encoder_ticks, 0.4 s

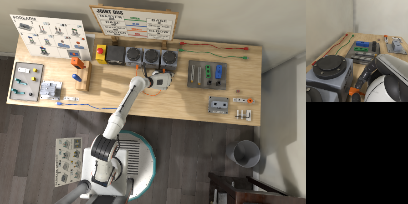R joints 19 25 101 -78 39 132, 714 -327 838, 54 -8 -84, -11 -99 2, 2, tips 24 49 154, 26 80 157, 9 64 89, -15 61 79, -31 60 72. Torso joints 357. Base. Camera 319 -272 2205, 14 1 -99, 5 -100 0
2260,2331,3197,1159,2487,3545,2,24,49,154,26,80,157,9,64,89,-15,61,79,-31,60,72,357,0,0,2048

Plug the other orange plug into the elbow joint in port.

2242,2358,3151,1177,2551,3527,0,27,70,144,31,58,143,9,64,89,-15,62,79,-30,59,72,357,0,0,2048
